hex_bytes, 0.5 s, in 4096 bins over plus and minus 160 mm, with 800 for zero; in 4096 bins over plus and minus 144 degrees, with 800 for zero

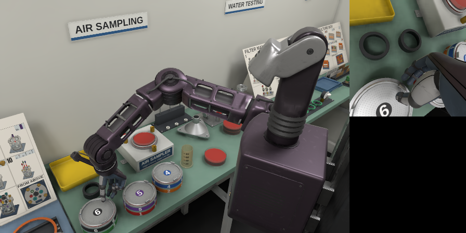R -200 647 548, -17 90 -41, 35 44 83, 22, tips 13 22 104, 20 56 105, 5 56 105, -8 33 55, -18 33 50. Base. Camera 1487, 1 54 84, 100 -1 0

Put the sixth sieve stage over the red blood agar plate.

7FF82A851800800800D9A7FE8508007FF7CA7FF8007BE7FF800800800800800800800800800
